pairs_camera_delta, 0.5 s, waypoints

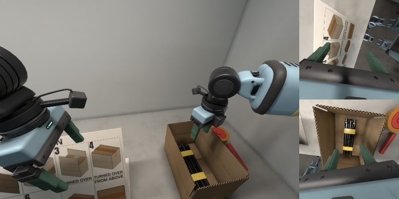R 188 123 431, -5 82 57, 86 -26 44, 57. L -181 135 264, 17 79 58, 18 56 -81, 100. Base. Head 0 34. Camera 1364, 0 -83 -56

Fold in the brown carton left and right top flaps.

R: position x=+1 y=-20 z=+25 rotation rx=+1.7 ry=-16.1 rz=-8.6 grip=-14 | L: position x=+92 y=+18 z=+14 rotation rx=+0.4 ry=+0.5 rz=-2.0 | base forward=+0 left=+0 turn_left=+0.0 | head pan=+0.0 tilt=+0.1
